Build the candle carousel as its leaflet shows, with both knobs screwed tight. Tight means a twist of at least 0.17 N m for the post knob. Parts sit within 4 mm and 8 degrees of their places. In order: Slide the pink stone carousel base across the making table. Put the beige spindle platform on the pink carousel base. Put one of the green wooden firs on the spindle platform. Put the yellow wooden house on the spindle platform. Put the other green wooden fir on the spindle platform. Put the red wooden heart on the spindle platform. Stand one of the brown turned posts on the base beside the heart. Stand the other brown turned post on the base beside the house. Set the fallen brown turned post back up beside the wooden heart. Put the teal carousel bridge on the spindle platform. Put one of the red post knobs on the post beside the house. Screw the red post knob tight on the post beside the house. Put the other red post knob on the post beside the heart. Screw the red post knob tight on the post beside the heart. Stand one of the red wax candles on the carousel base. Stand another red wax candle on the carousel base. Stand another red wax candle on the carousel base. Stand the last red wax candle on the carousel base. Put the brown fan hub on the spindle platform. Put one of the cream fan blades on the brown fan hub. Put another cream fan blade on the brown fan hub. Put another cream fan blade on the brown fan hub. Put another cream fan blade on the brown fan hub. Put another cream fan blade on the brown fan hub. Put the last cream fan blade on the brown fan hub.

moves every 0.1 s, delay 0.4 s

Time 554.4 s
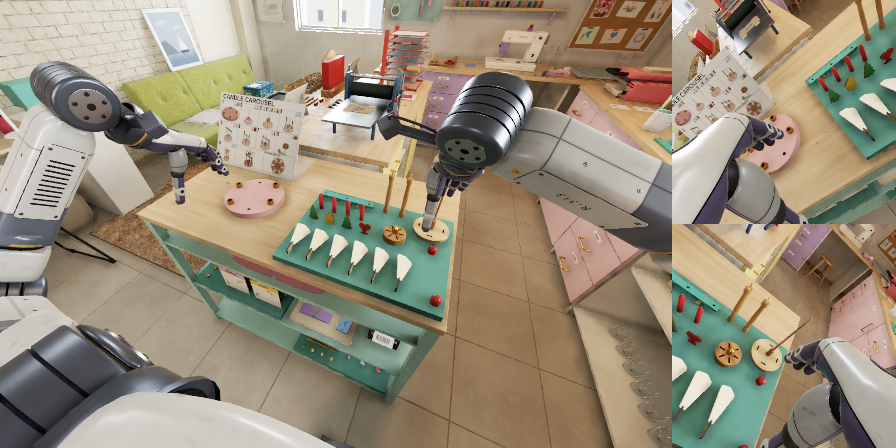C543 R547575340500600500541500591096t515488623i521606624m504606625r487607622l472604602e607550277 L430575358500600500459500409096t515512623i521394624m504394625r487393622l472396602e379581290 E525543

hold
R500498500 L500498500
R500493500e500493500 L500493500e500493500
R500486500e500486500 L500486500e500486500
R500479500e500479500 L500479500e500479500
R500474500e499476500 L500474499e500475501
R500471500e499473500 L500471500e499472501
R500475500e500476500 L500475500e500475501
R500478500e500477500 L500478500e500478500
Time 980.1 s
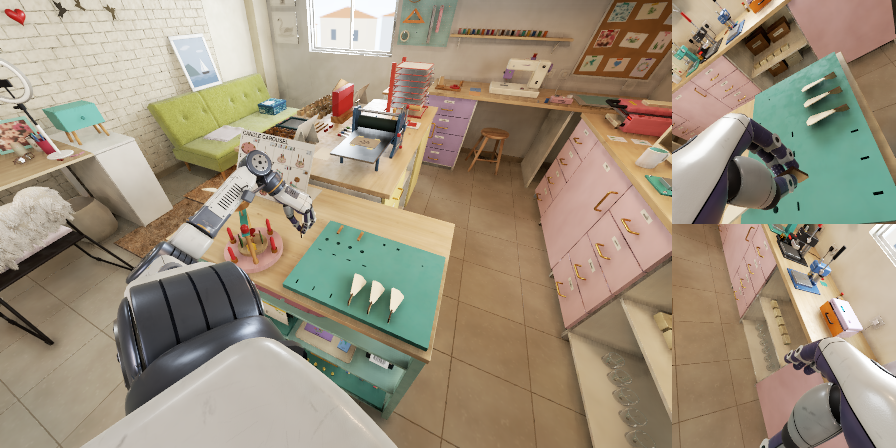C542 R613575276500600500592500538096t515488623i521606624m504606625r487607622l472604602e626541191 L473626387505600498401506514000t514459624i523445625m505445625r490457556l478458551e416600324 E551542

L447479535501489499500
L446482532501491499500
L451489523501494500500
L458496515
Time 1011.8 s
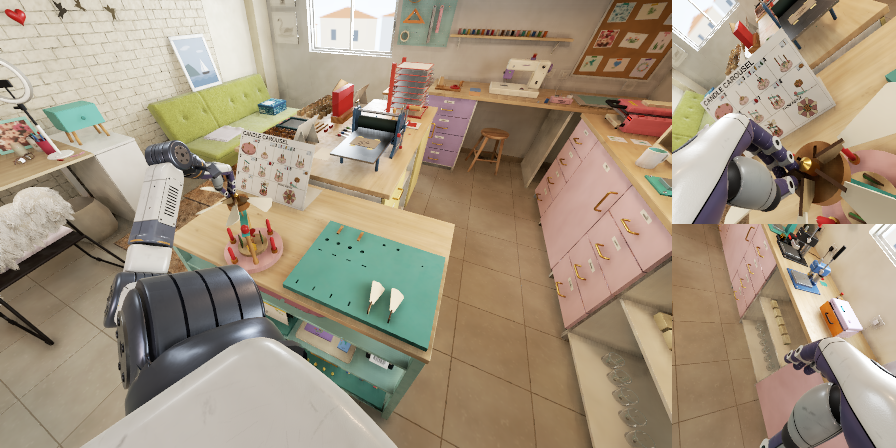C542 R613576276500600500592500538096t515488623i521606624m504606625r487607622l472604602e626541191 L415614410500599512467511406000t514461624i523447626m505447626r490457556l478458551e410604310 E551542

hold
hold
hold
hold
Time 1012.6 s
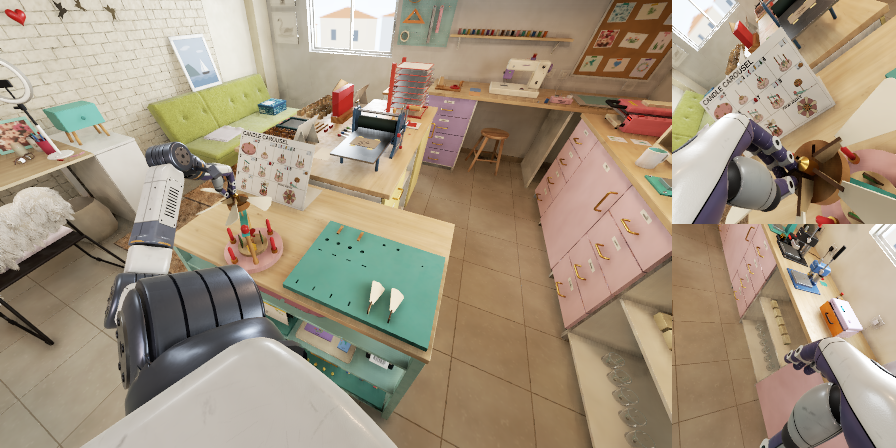C542 R613576276500600500592500538096t515488623i521606624m504606625r487607622l472604602e626541192 L415615410500599512467511406000t514461624i523447626m505447626r490457556l478458551e410605310 E551542

Lt500504500i500495500m499495500
Lt500513499i501488499m500486499r500501502l500501501
Lt501510500i500488500m500489500r500502506l501502505
Li500492500m501493500r500501504l500502504
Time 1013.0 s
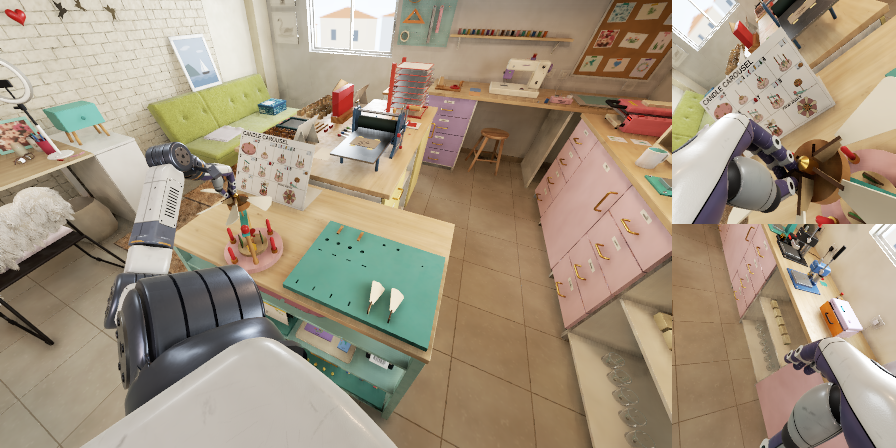C542 R613576276500600500592500538096t515488623i521606624m504606625r487607622l472604602e626541192 L415615410500599512467511406002t514462624i523446626m506446626r490457556l478458551e410605310 E551542

Li500497500r500503504l501501506
Lr500502504
Ll501500504
hold
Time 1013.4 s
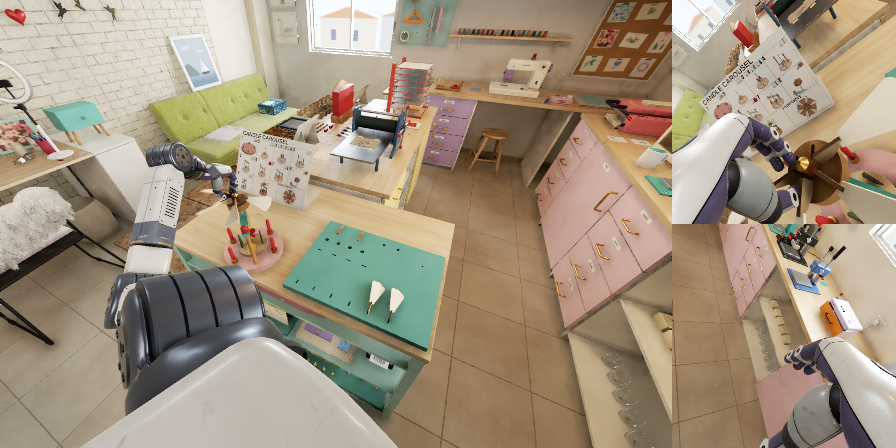C542 R613576276500600500592500538096t515488623i521606624m504606625r487607622l472604602e626541191 L415615410500599512467511406025t515473624i523434625m505433625r490459560l478460554e410605310 E551542

L500499500r500500502
L500492500r500499501
L500483499r500499501
L506478496
L515479490500501500500r500500501
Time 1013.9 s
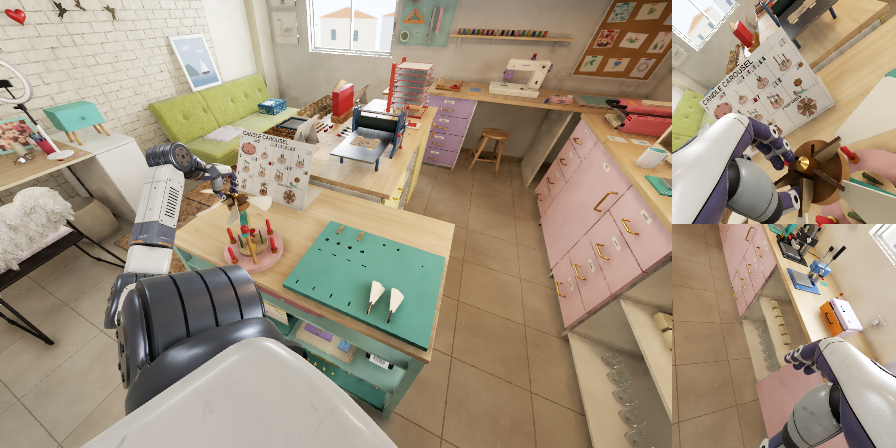C542 R613576276500600500592500538096t515488623i521606624m504606625r487607622l472604602e626541191 L415615410500599512467511406026t515474624i523433625m506433625r490461564l479461559e410605310 E551542

L527483482500504500500
L537487475500508500500
L548494470499516500500
L555500466498523499500
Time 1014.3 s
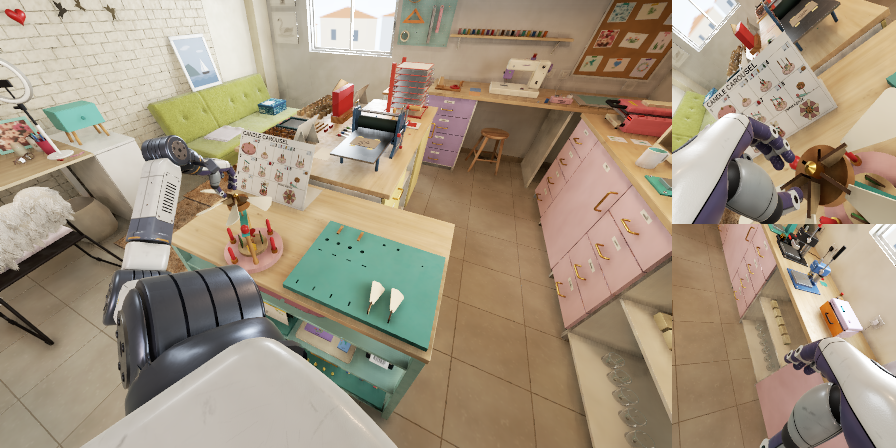C542 R613576276500600500592500538096t515488623i521606624m504606625r487607622l472604602e626541191 L415610409500599512467511406027t515474624i523433625m506433625r490460565l479460560e409603311 E551542

L558508465497527499500
L558514466497527500500
L557520467497527500500
L556524467497526500500
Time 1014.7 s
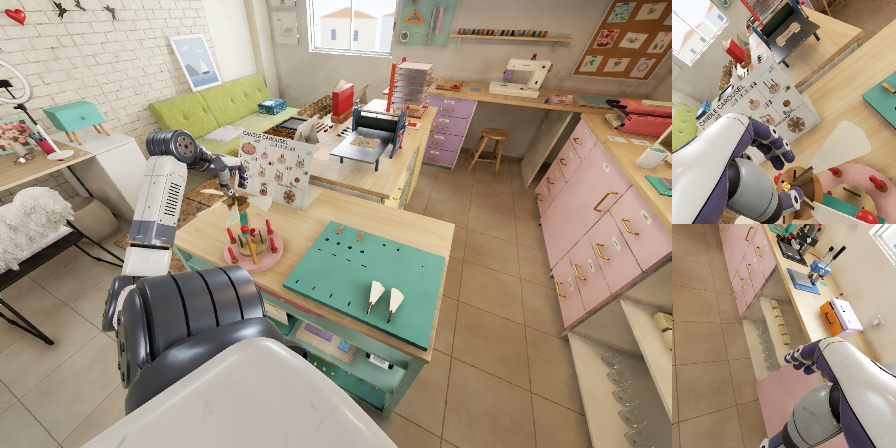C542 R613576276500600500592500538096t515488623i521606624m504606625r487607622l472604602e626541192 L429604401500599512457511410027t515474624i523433625m506433625r490460566l479460560e410605308 E551542

L555527467497524500500e504508493
L555530468498523500500e504507495
L554533469498523500500
L553535470498523500500
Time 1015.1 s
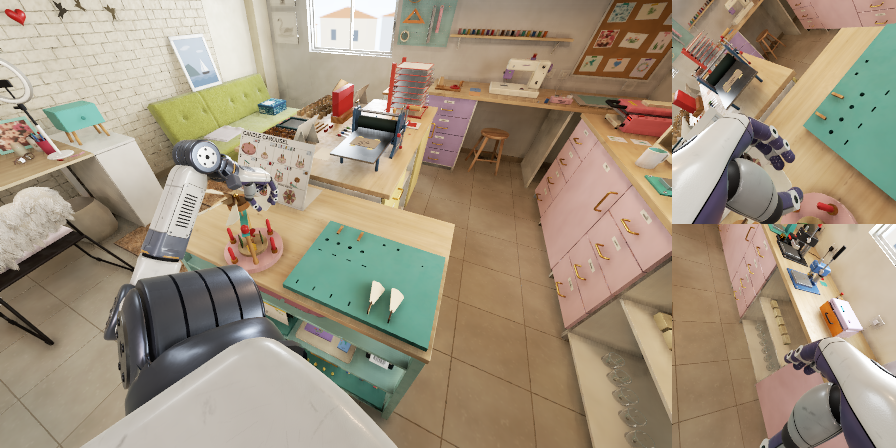C542 R613576276500600500592500538096t515488623i521606624m504606625r487607622l472604602e626541191 L453609387503600508427508432027t515474624i523433625m506433625r490460566l479460560e411609305 E551542

L553536471498522500500
L553539471498522500500
L551539471498522500500
L550539470499523501500
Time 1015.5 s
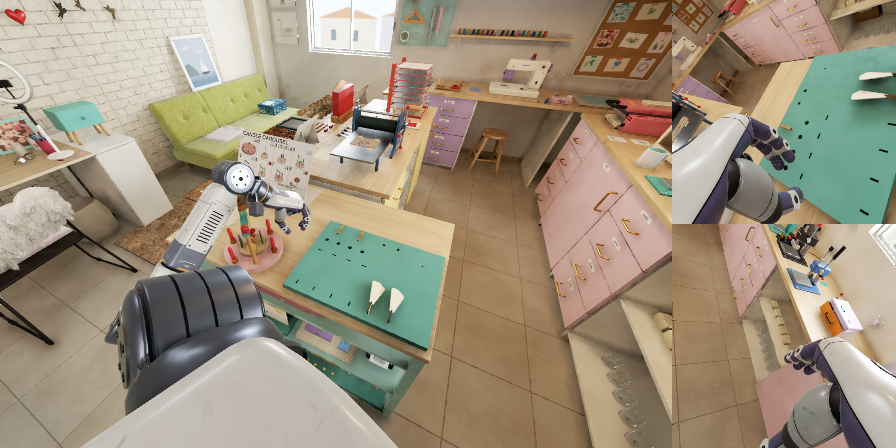C542 R613576276500600500592500538096t515488623i521606624m504606625r487607622l472604602e626541192 L475620374504600504409505458027t515474624i523433625m506433625r490460566l479460560e413612304 E551542

L549540470499525501500
L548541470499526501500e526511516
L547541471499526501500e532513517
L546539473499526501500e537513517
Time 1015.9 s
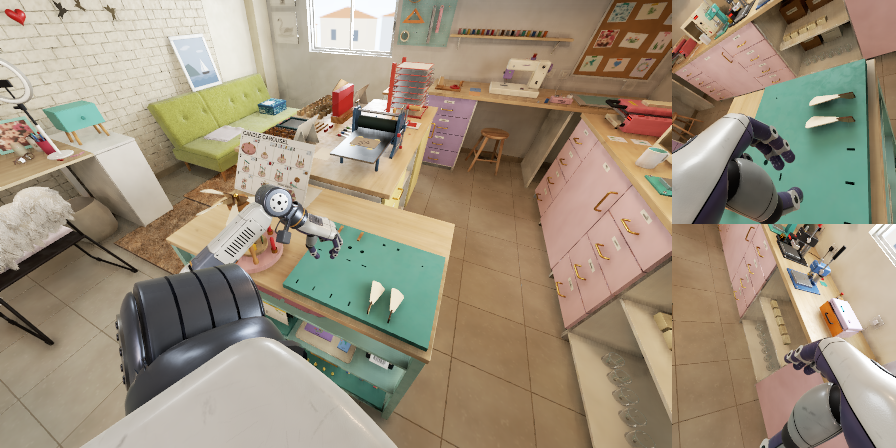C542 R613576276500600500592500538096t515488623i521606624m504606625r487607622l472604602e626541192 L495635362503600500401503487027t515474624i523433625m506433625r490460566l479460560e417615306 E551542

L536531479499521501500e532511513
L526523485500514500500
L513513493500506500500
hold
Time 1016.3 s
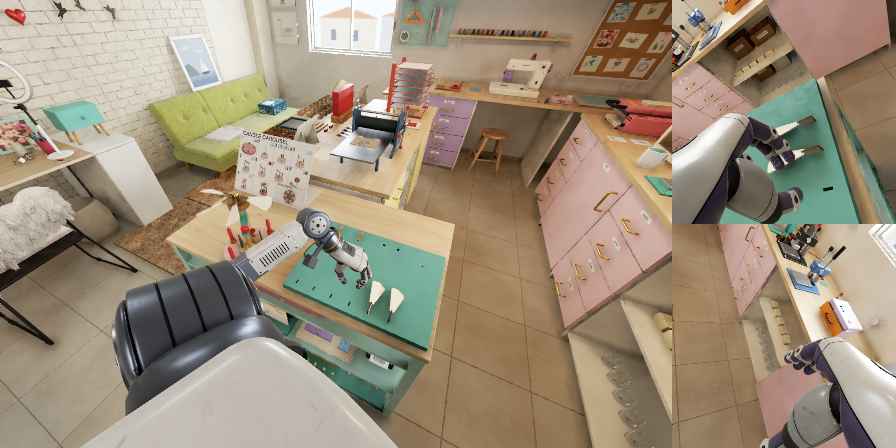C542 R613576276500600500592500538096t515488623i521606624m504606625r487607622l472604602e626541192 L515651350501600497403501523027t515474624i523433625m506433625r490460566l479460560e427618313 E551542

hold
hold
L500500500
L500505500t500497500i500501500m500502500
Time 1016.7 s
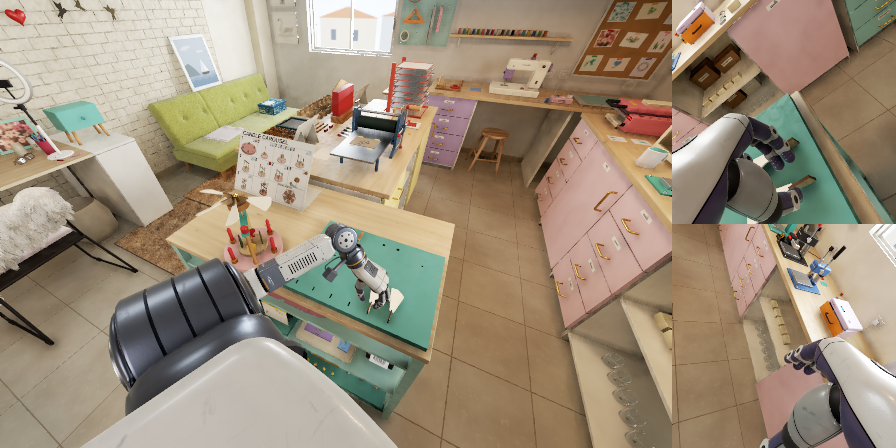C542 R613576276500600500592500538096t515488623i521606624m504606625r487607622l472604602e625541191 L526661343499600497410500543027t515474624i523433625m506433625r490460566l479460560e437622317 E551542

L501515501t501489498i500505499m500505498r500500498l500500498
L501524502t500496499i500502500m500502499r500499500l500501500
L501526502t501490497i499505499m500506498r500499498l500500498
L501520501500500499500t499505501i500499500m500498501r500500501l500500501
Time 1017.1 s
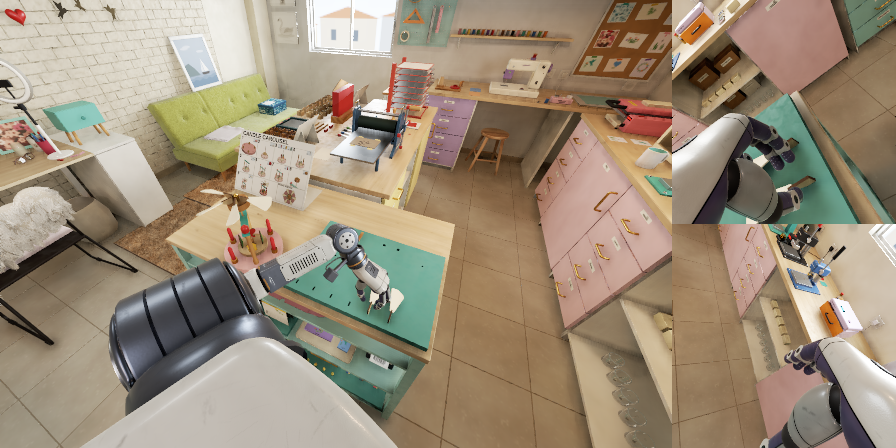C542 R613576276500600500592500538096t515488623i521606624m504606625r487607622l472604602e626541191 L526662343499600497410500543027t515474624i523433625m506433625r490460566l479460560e438622317 E551542

hold
Li501498501
hold
hold
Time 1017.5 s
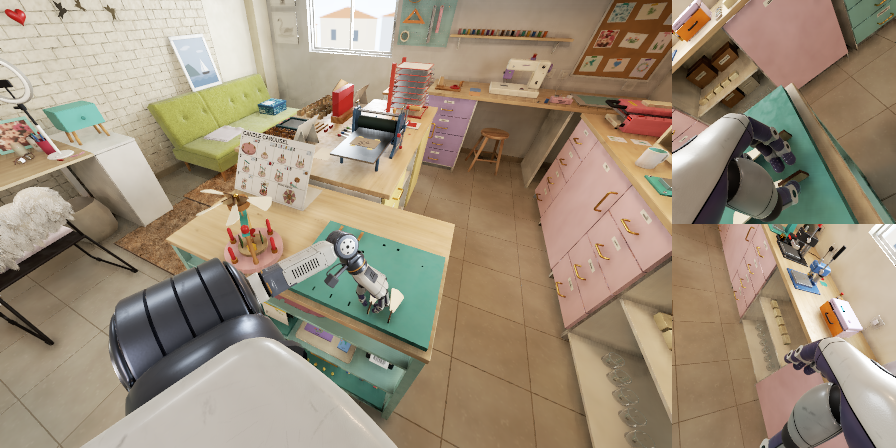C542 R613576276500600500592500538096t515488623i521606624m504606625r487607622l472604602e626541191 L526669344499600497410500543015t516466623i523436625m506437624r490459565l479461559e439624315 E551542

Lt500495500i500505500m500504500
Lm500505500
Li500506500m500505500
Lt500496500i500505500m500505500
Li500506500m500505500
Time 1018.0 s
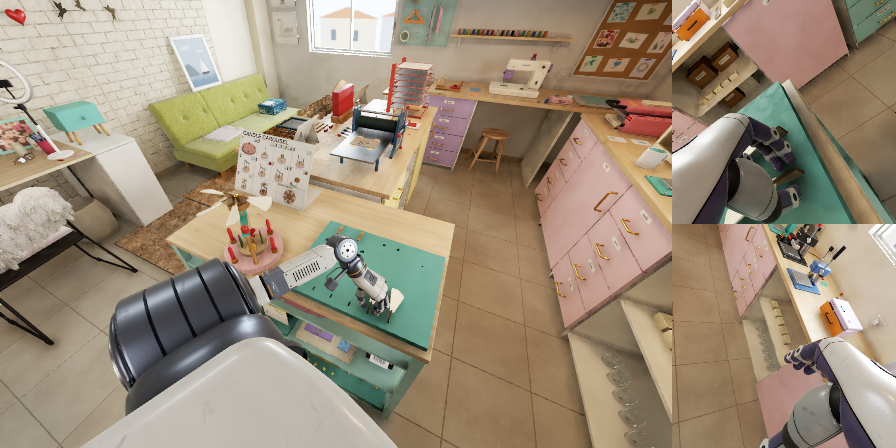C542 R613576276500600500592500538096t515488623i521606624m504606625r487607622l472604602e626541191 L527672344499600497410501543022t515472624i524435625m506434625r490460566l478461560e439624315 E551542

Lt500497500i500506500m500505500
Lt500496500i500506500m500505500
Lt500496500i500503500m500505500
Lt500496500i499501499m500504500
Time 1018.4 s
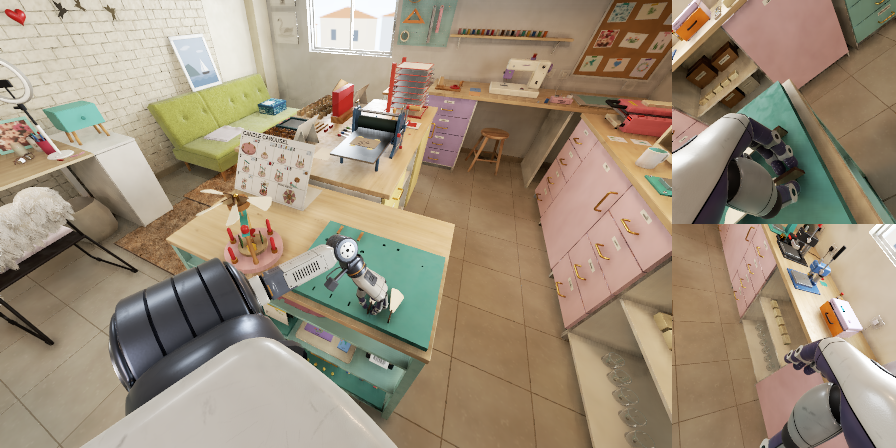C542 R613576276500600500592500538096t515488623i521606624m504606625r487607622l472604602e626541191 L527672344499600497410501543010t515466624i524442626m506440625r490460566l478461560e439624315 E551542

Lt501494498i498506498m500503498r500500499l501500499
L499500500t502487495i497509497m500506496r500500497l501500497
L499492500t502481492i497513495m499509494
L499482501i497512495r500500497l501500497
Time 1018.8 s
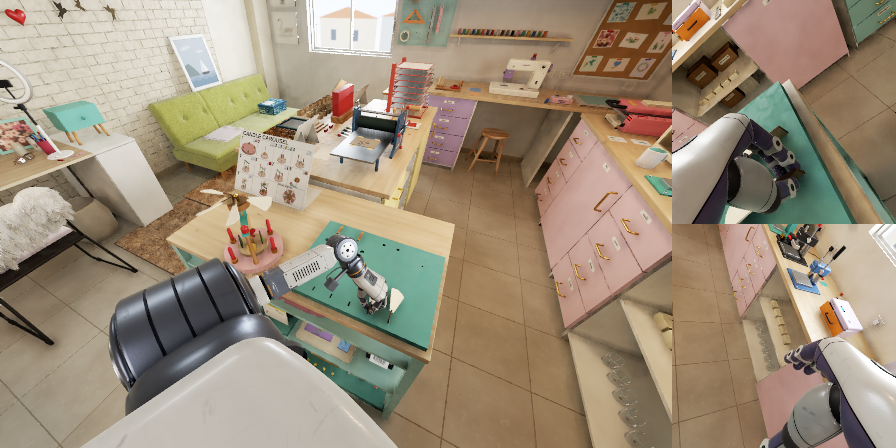C542 R613576276500600500592500538096t515488623i521606624m504606625r487607622l472604602e626541191 L527672344500600497410501543002t515463625i525446626m506446626r490460566l478461560e439624315 E551542

L497475503t502481492i497513495r500500497
L495473506r500500497l500500498
L490469512i497511496r500500497l500500498
L486466519
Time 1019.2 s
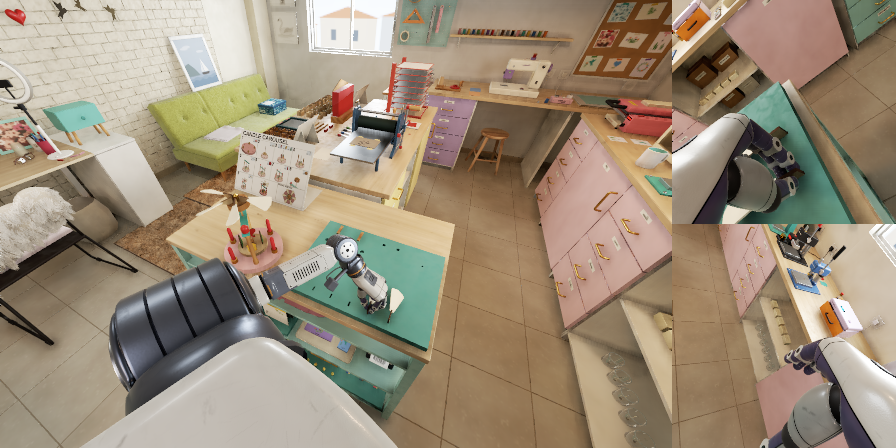C542 R613576276500600500592500538096t515488623i521606624m504606625r487607622l472604602e626541191 L526671344499600497410501543000t515461624i524447626m507447625r490460564l479461557e439624315 E551542

L478460528500498500500m500509496r500499497l500499498e489484514
L472457533500495500500
L467456537500492499500
L465457539500490499500m498510495r500499499l500499498
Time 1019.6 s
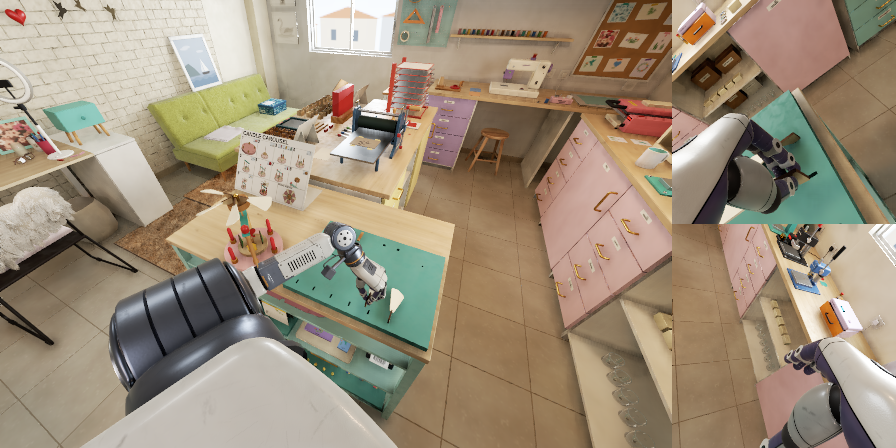C542 R613576276500600500592500538096t515488623i521606624m504606625r487607622l472604602e626541192 L524660346500600497410501543000t515461624i524448626m506447625r490460560l479461554e436620318 E551542

L462458541500488499500
L460462540501488499500
L457464541501489500500r499499499l500499500
L455465543501489500500
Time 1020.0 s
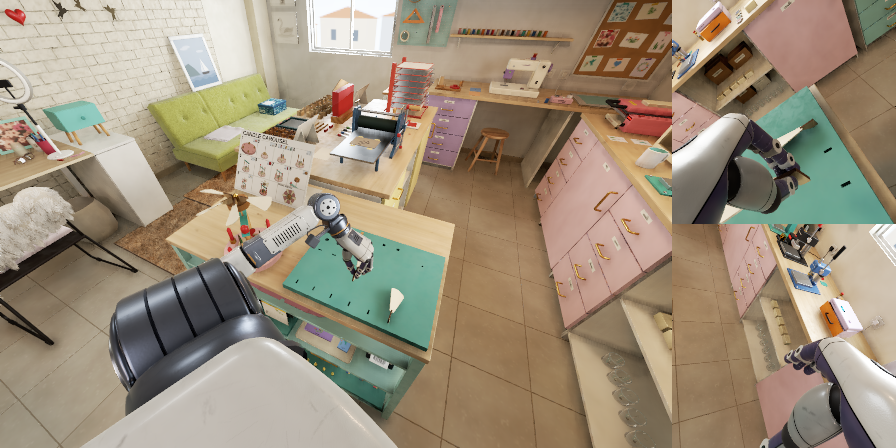C542 R613576276500600500592500538096t515488623i521606624m504606625r487607622l472604602e626541191 L514643359500600497407501537000t515461624i523448626m507447625r490459557l479460553e430613324 E551542

L454465544501489500500
L453467543501490499500
L453469541501490499500
L452472540501489500500
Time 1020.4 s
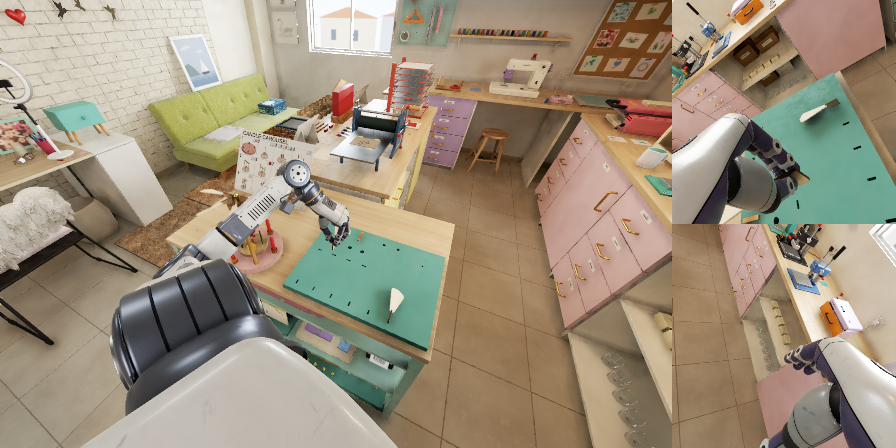C542 R613576276500600500592500538096t515488623i521606624m504606625r487607622l472604602e626541191 L498627375503600498402503522000t514461624i523448626m505447625r490458557l478459551e424605326 E551542

L451475539501489500500
L449477539501488500500
L445480538502488500500
L441483535502488500500
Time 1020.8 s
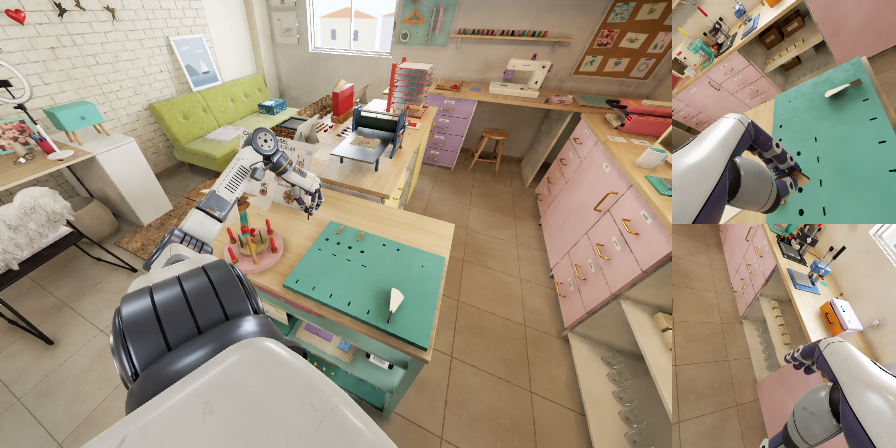C542 R613576276500600500592500538096t515488623i521606624m504606625r487607622l472604602e626541191 L479613392505600500400505507000t514461624i523448626m505447625r490458556l478458551e421597330 E551542

L437488531501490500500
L435494526501493501500
L435505516
L438514506
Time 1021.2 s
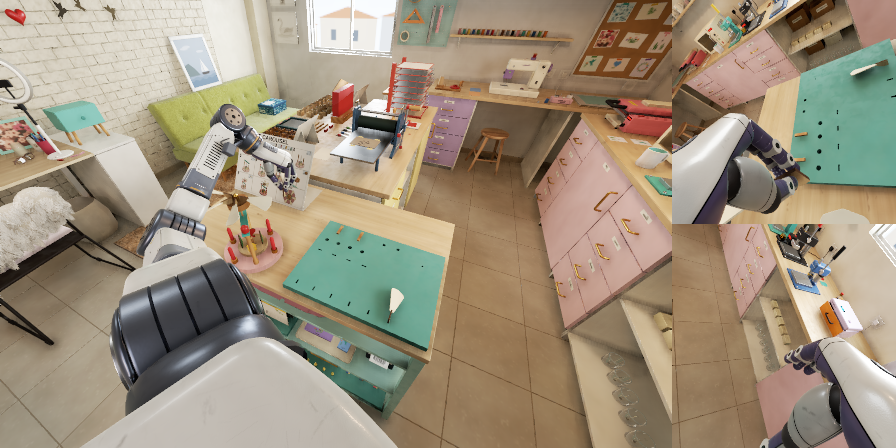C542 R613576276500600500592500538096t515488623i521606624m504606625r487607622l472604602e626541191 L458604408506600502401506491000t514461624i523448626m505447625r490458556l478458551e419588335 E551542

L452521497500499501500
L469520493
L485515494
hold
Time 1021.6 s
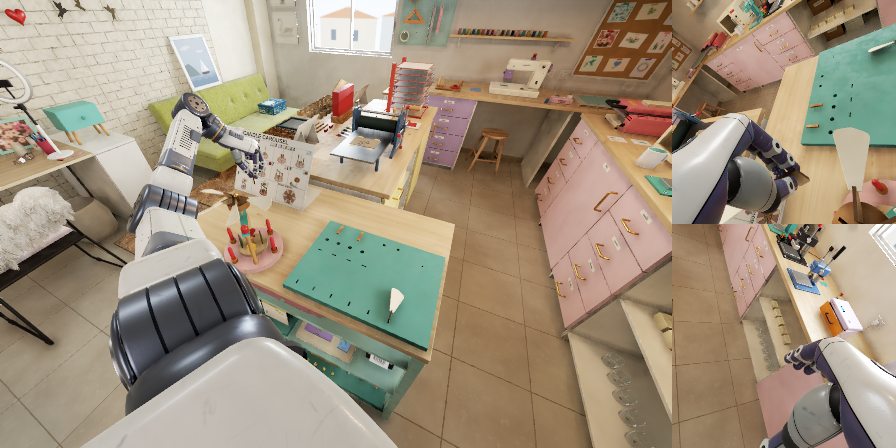C542 R613576276500600500592500538096t515488623i521606624m504606625r487607622l472604602e626541191 L433601418507600503402507481000t514461624i523448626m505447625r490458556l478458551e418575339 E551542

L500502500
hold
L500501500500500501500t502482493r500499499
hold
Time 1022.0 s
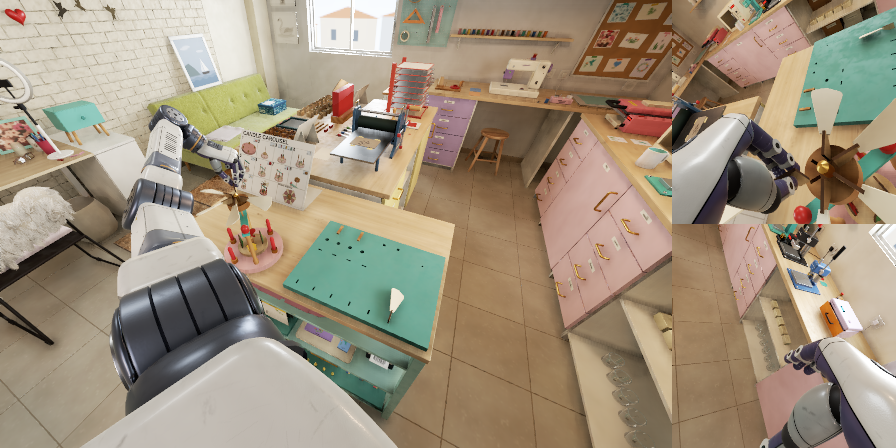C542 R613576276500600500592500538096t515488623i521606624m504606625r487607622l472604602e626541191 L418608416507600503402507480000t514461624i523448626m505447625r490458556l478458551e417574339 E551542

hold
L502504496500497496500
L503508493501494492500
L502508494501494493500
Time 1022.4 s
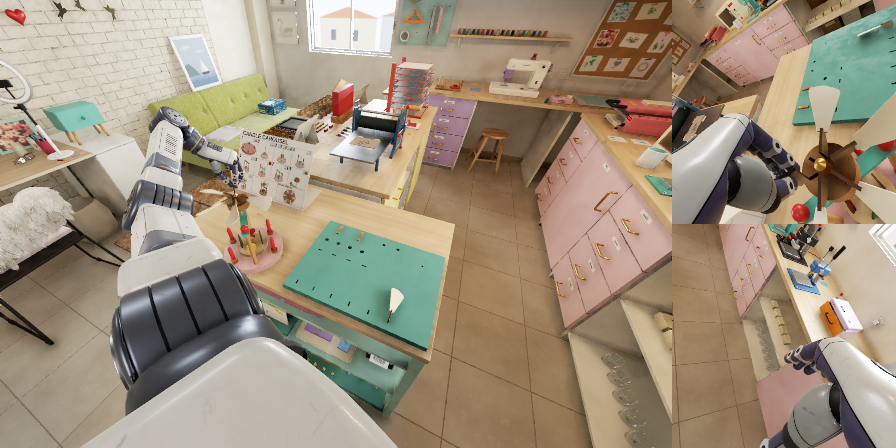C542 R613576276500600500592500538096t515488623i521606624m504606625r487607622l472604602e626541191 L418608416505600503402506480000t514461624i523448626m505447625r490458556l478458551e417574339 E551542

hold
hold
hold
L501500500499500499500
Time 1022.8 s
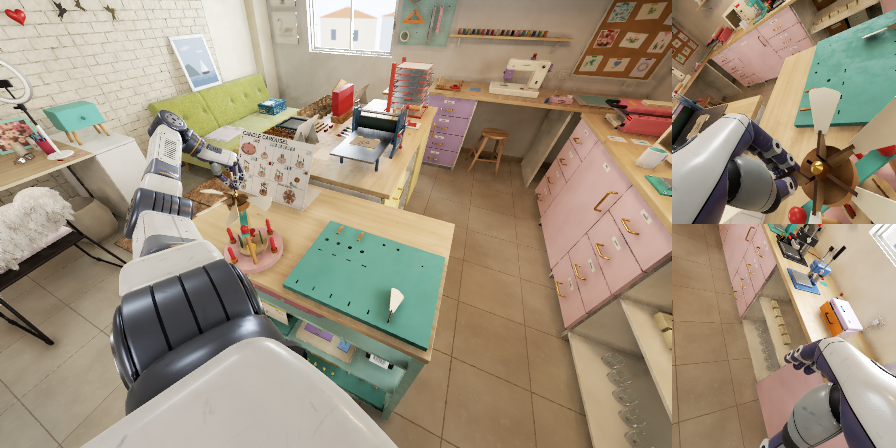C542 R613576276500600500592500538096t515488623i521606624m504606625r487607622l472604602e625541191 L419610415510599504403511477000t514461624i523448626m505447625r490457556l478458551e416579336 E551542

L501501500
hold
hold
hold
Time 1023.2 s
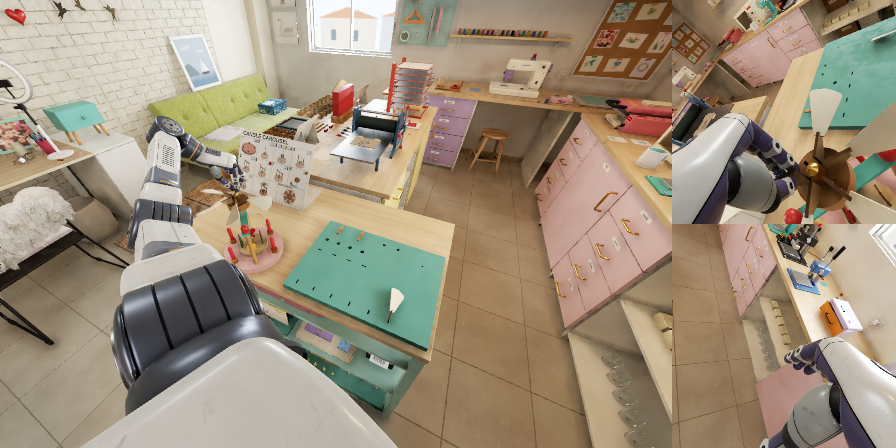C542 R613576276500600500592500538096t515488623i521606624m504606625r487607622l472604602e626541191 L419610414513599505404514474000t514461624i523448626m505447625r490457556l478458551e416581335 E551542

hold
hold
hold
L500502500
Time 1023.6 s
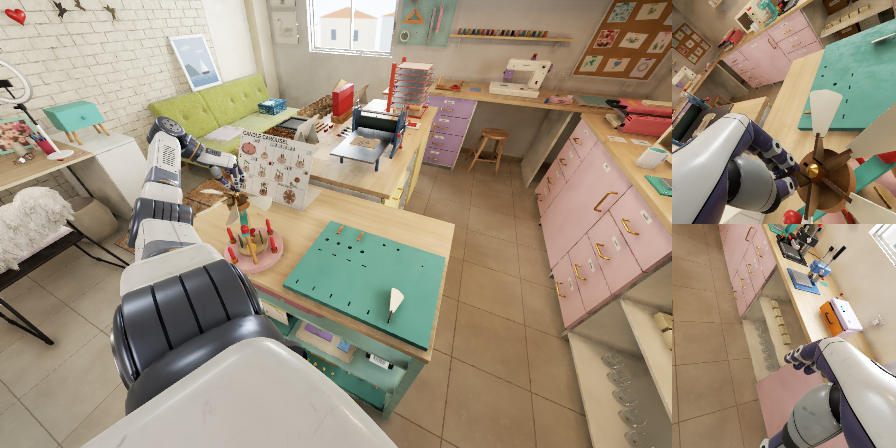C542 R613576276500600500592500538096t515488623i521606624m504606625r487607622l472604602e626541191 L420611414514599504405514474000t514461624i523448626m505447625r490457556l478458551e416581336 E551542

L500504500
L500506500
L500500500
hold
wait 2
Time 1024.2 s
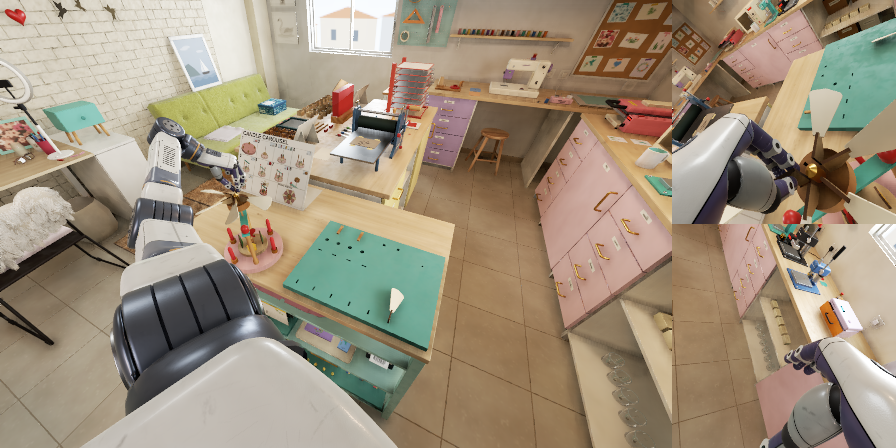C542 R613576276500600500592500538096t515488623i521606624m504606625r487607622l472604602e626541192 L420611414514599505405514474000t514461624i523448626m505447625r490457556l478458551e417581336 E551542

hold
hold
L500499500
L500498500
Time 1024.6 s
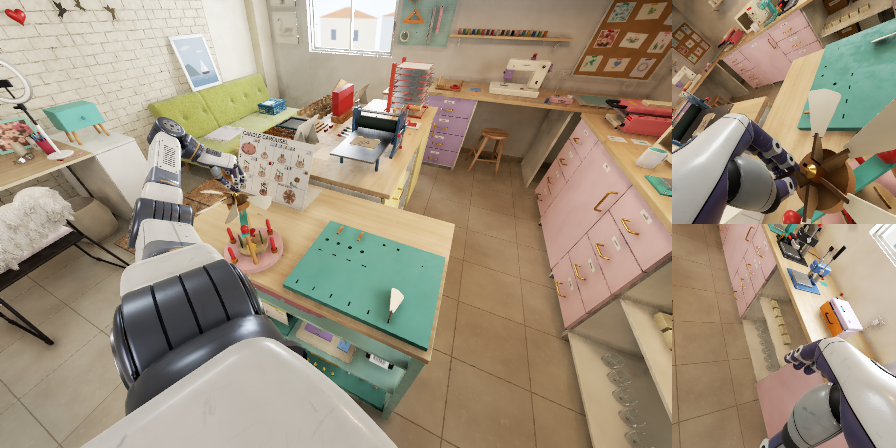C542 R613576276500600500592500538096t515488623i521606624m504606625r487607622l472604602e626541191 L420611414514599504405514474000t514461624i523448626m505447625r490457556l478458551e417581336 E551542

hold
hold
hold
hold
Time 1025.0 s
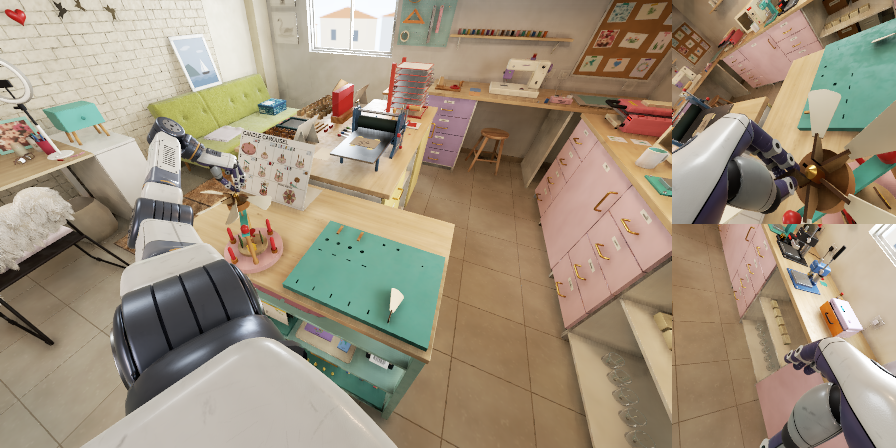C542 R613576276500600500592500538096t515488623i521606624m504606625r487607622l472604602e626541192 L420611414514599504405514474000t514461624i523448626m505447625r490457556l478458551e417581336 E551542

hold
L499500501
L498500501500499500500
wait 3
L500501500500500499500
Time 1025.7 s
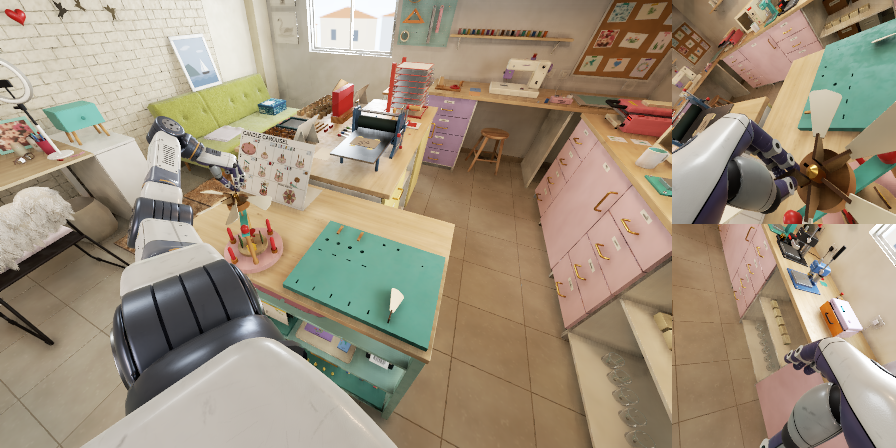C542 R613576276500600500592500538096t515488623i521606624m504606625r487607622l472604602e626541191 L419610414514599504405514474000t514461624i523448626m505447625r490457556l478458551e417581336 E551542

L500502500
L499503500500499499500
L499504500
L500505500
L500506500
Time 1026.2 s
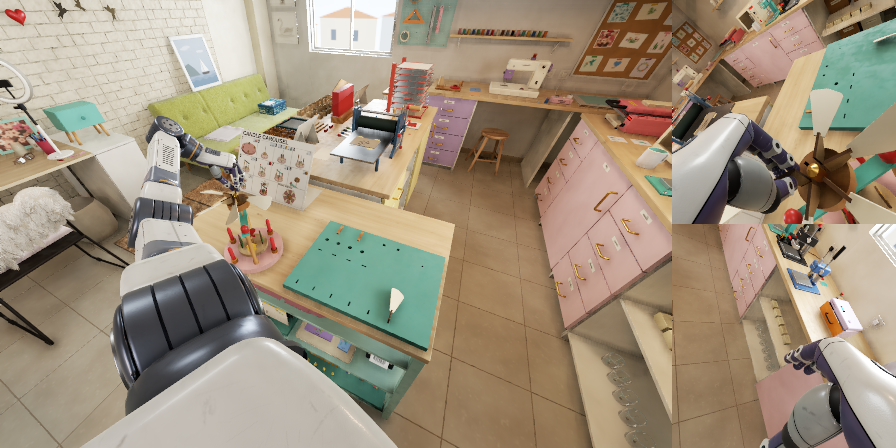C542 R613576276500600500592500538096t515488623i521606624m504606625r487607622l472604602e626541191 L419611414514599505405515473000t514461624i523448626m505447625r490457556l478458551e416581336 E551542

L500506500
L500506500
L500504500
hold
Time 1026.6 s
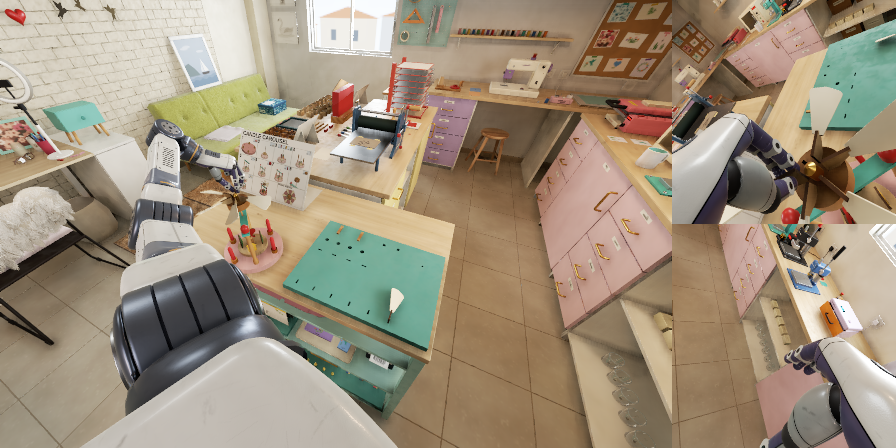C542 R613576276500600500592500538096t515488623i521606624m504606625r487607622l472604602e626541191 L419612414515599505405515472000t514461624i523448626m505447625r490457556l478458551e417582335 E551542

hold
L499501499500493500500
L498501499500484500500
L495501497500475500500
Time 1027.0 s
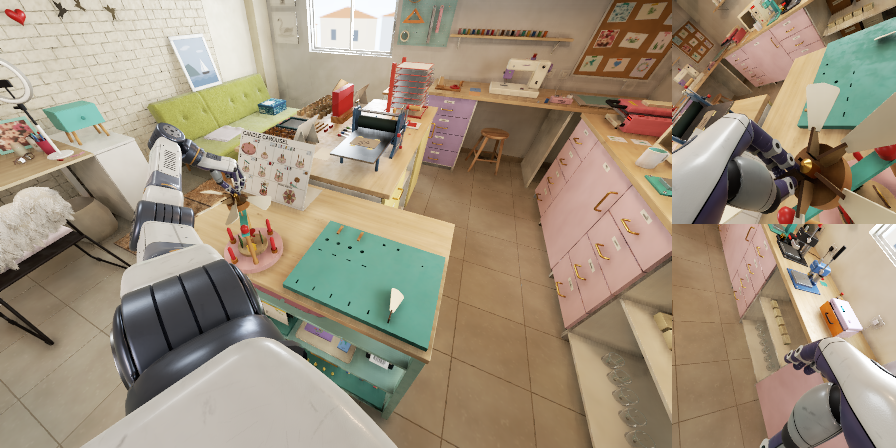C542 R613576276500600500592500538096t515488623i521606624m504606625r487607622l472604602e626541191 L419614414515599505405515472000t514461624i523448626m505447625r490457556l478458551e417582335 E551542

L494499496500469500500
L494499494500465500500
L495499494500464500500
L496500494500465500500
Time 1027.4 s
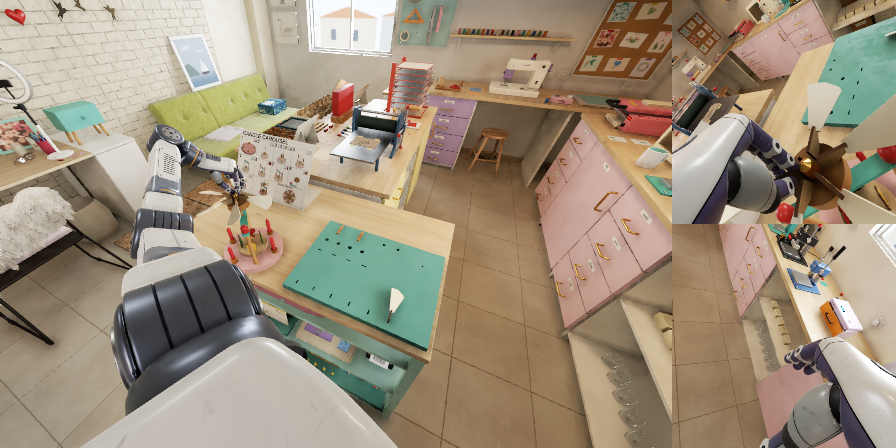C542 R613576276500600500592500538096t515488623i521606624m504606625r487607622l472604602e626541191 L419615414514599506408515463000t514461624i523448626m505447625r490457556l478458551e416587332 E551542

L497500493500465500500
L498500492501465500500
L498500492501465500500
L499500493500466499500
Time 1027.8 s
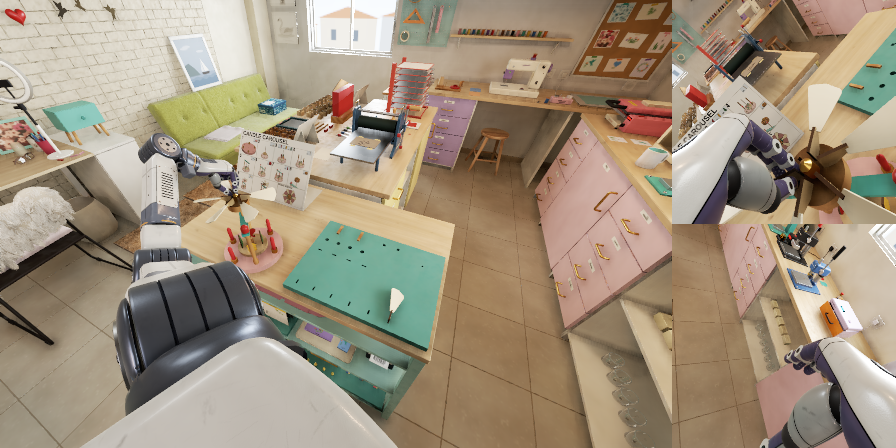C542 R613576276500600500592500538096t515488623i521606624m504606625r487607622l472604602e626541192 L416614412510599511434515426000t514461624i523448626m505447625r490457556l478458551e415602321 E551542

L500500493500465499500
L502501493500465500500
L502500493500465500500
L503500493499465500500
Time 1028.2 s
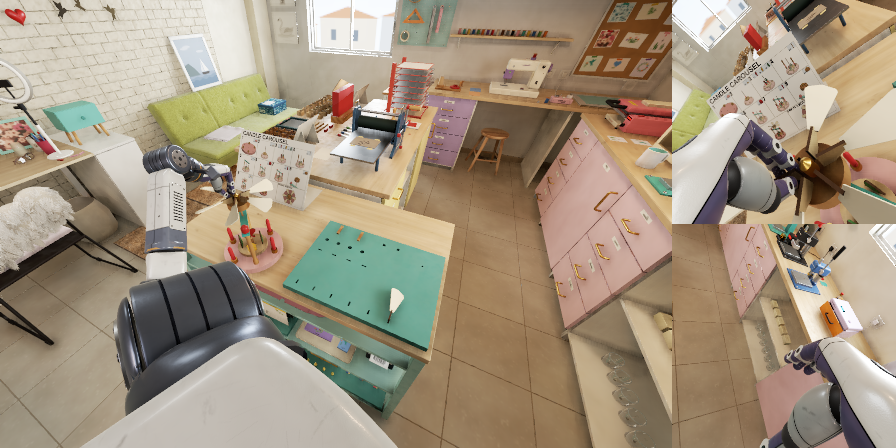C542 R613576276500600500592500538096t515488623i521606624m504606625r487607622l472604602e626541191 L415614409503599516477516404000t514461624i523448626m505447625r490457556l478458551e418612311 E551542

L504500493499465500500
L505501494499464500500
L504501495499465500500
L504500496500471500500
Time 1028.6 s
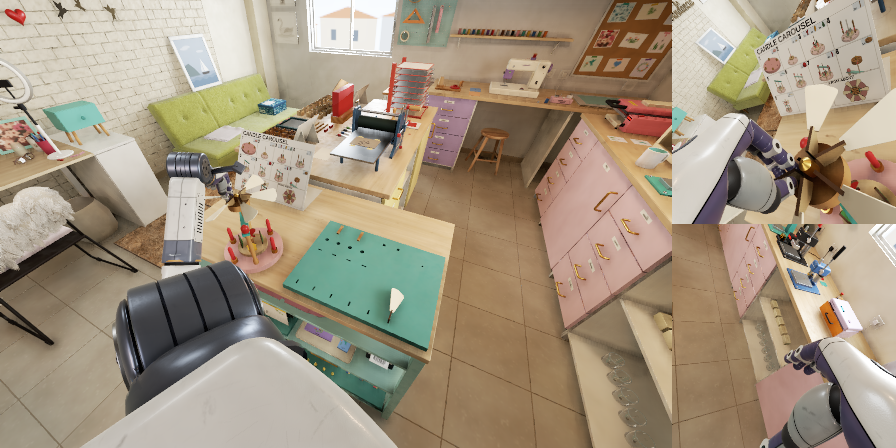C542 R613576276500600500592500538096t515488623i521606624m504606625r487607622l472604602e626541192 L415614407496599516524516404000t514461624i523448626m505447625r490457556l478458551e423618309 E551542

L503501497499478500500e507496513
L502503498499488500500
L500504500
Lt502483493m500511494
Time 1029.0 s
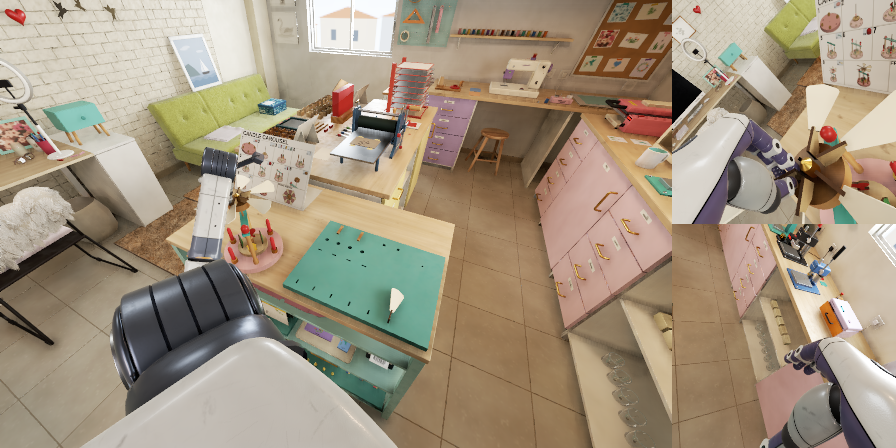C542 R613576276500600500592500538096t515488623i521606624m504606625r487607622l472604602e626541192 L416614404490599512567516427000t514461624i523448626m505447625r490457556l478458551e429620314 E551542

hold
hold
hold
hold
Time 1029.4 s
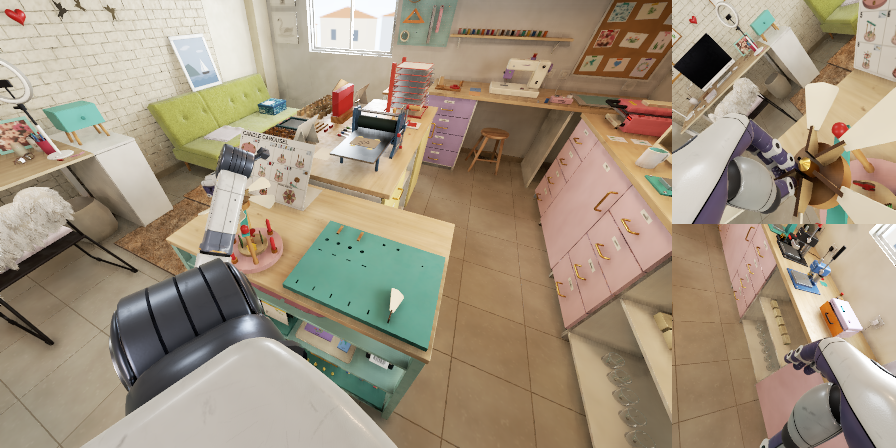C542 R613576276500600500592500538096t515488623i521606624m504606625r487607622l472604602e626541191 L417615403488599510580516442000t514461624i523448626m505447625r490457556l478458551e432619317 E551542

hold
Lt501489497i499507498m500506497
Lt500498500i500501500m500501500
Lt500502500i500498500m500498500
Lt500503500i500496500m500496500
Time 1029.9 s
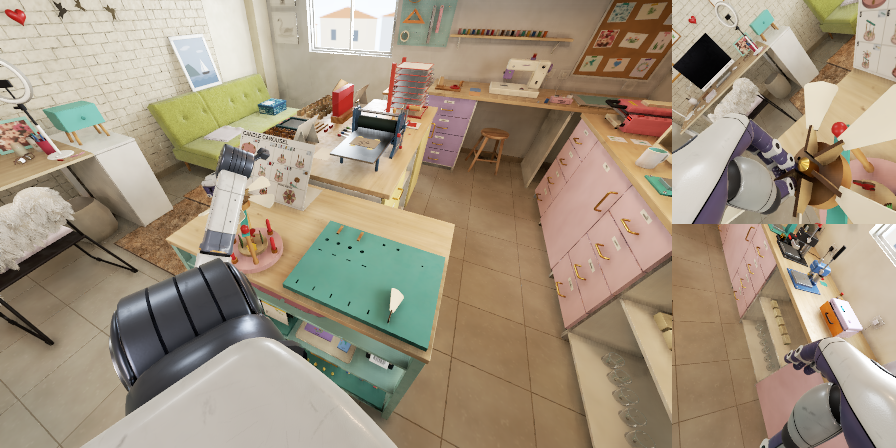C542 R613576276500600500592500538096t515488623i521606624m504606625r487607622l472604602e626541192 L417615403488599510580515442000t514461624i523448626m505447625r490457556l478458551e431619317 E551542

Lt500507499i499491499m500492499r500501501l500501501
Lt501514500i499483500m500487500r500501502l500500503
Lt501516500i500488500m500490500r500502506l500501504
Lt501514500r500501504l501502506
